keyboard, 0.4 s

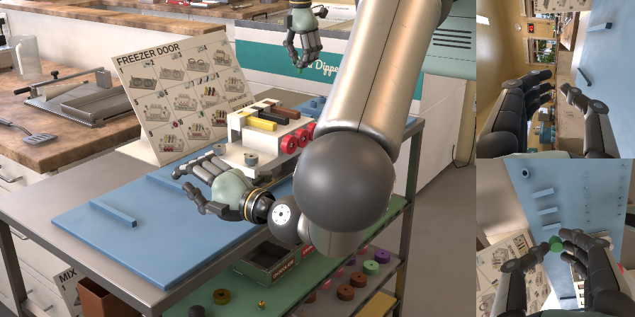R 160 359 1432, 2 100 5, 64 2 -76, 19, tips 0 -18 144, 23 14 145, 0 19 147, -23 14 146. L -108 433 863, -76 0 65, 0 100 0, 14, tips 0 17 145, 23 -15 147, 0 -15 147, -23 -15 147. Base. Camera 566, -2 42 91, 100 4 0

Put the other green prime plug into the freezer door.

R> a40 s83 e39 j3 x15
